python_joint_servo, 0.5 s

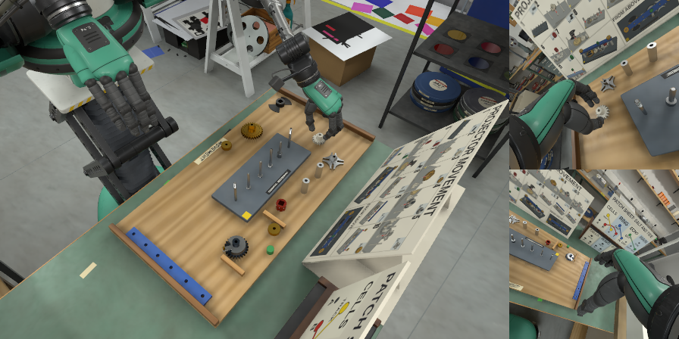R joints 98 44 -58 124 -107 108 -110, 418 -106 325, 0 0 -100, 100 0 0, 96, tips 15 -12 123, 21 106 124, 4 106 125, -13 107 122, -28 104 102. L joints 43 63 -45 108 40 -67 51, 542 309 49, 4 1 -100, -98 -17 -4, 29, tips 15 -25 125, 24 -69 126, 6 -69 126, -10 -40 66, -21 -39 60. Torso joints 277. Base. Camera 875 -282 724, -43 44 -79, 71 70 1
right.servo_j([1.718, 0.773, -1.020, 2.157, -1.862, 1.884, -1.921])
right.gripper.move(0.096)
right.move_thumb(0.015, -0.012, 0.123)
right.move_index(0.021, 0.106, 0.124)
right.move_middle(0.004, 0.106, 0.125)
right.move_ring(-0.013, 0.107, 0.122)
right.move_little(-0.028, 0.104, 0.102)
left.servo_j([0.758, 1.104, -0.783, 1.889, 0.694, -1.161, 0.892])
left.gripper.move(0.029)
left.move_thumb(0.015, -0.025, 0.125)
left.move_index(0.024, -0.069, 0.126)
left.move_middle(0.006, -0.069, 0.126)
left.move_ring(-0.010, -0.040, 0.066)
left.move_little(-0.021, -0.039, 0.060)
torso.move(0.277)
base.move(0.000, 0.000, 0.000)

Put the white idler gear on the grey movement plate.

left.servo_j([0.735, 1.095, -0.793, 1.875, 0.668, -1.133, 0.902])
left.move_index(0.023, -0.068, 0.126)
left.move_little(-0.021, -0.039, 0.059)
